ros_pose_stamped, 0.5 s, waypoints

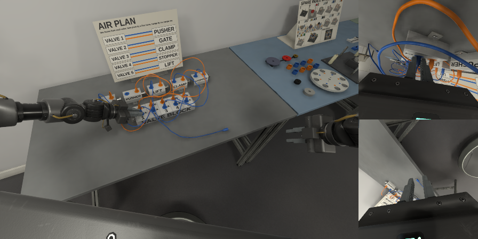R 470 -344 171, 41 28 -86, -89 -6 -45, 22. L 586 270 58, 51 -64 -57, 78 63 0, 11. Base. Camera 122 10 673, 59 8 -81, 14 -99 0
right_pose: {position: {x: 0.4701, y: -0.3443, z: 0.1714}, orientation: {x: -0.724, y: 0.639, z: -0.064, w: 0.252}}
right_gripper: {position: 0.0223}
left_pose: {position: {x: 0.5865, y: 0.2705, z: 0.0579}, orientation: {x: 0.383, y: 0.800, z: -0.200, w: 0.416}}
left_gripper: {position: 0.0115}
base: {forward: 0.0000, left: 0.0000, turn_left: 0.000}

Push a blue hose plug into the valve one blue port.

right_pose: {position: {x: 0.4707, y: -0.3443, z: 0.1711}, orientation: {x: -0.724, y: 0.639, z: -0.064, w: 0.252}}
left_pose: {position: {x: 0.5867, y: 0.2703, z: 0.0599}, orientation: {x: 0.383, y: 0.803, z: -0.199, w: 0.412}}
left_gripper: {position: 0.0004}
